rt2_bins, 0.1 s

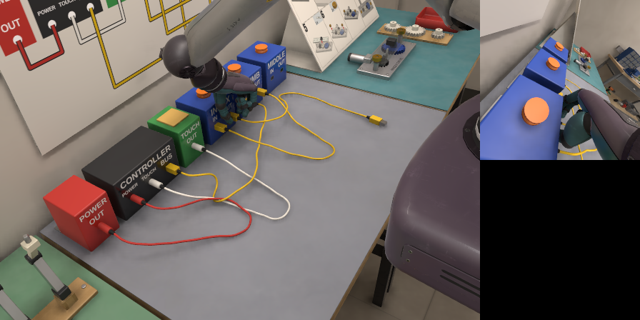R 622 -125 849, 1 -6 -100, -7 -100 5, 25, tips 15 27 124, 24 67 126, 6 67 125, -10 40 64, -22 39 58. Base. Camera 43 451 1394, 55 -54 -64, -75 -66 -8

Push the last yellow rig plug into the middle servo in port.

0 127 128 130 128 128 128 188 128 128 128 128 128 128 128 128 128 128 128 128 128 128 128 128 128 128
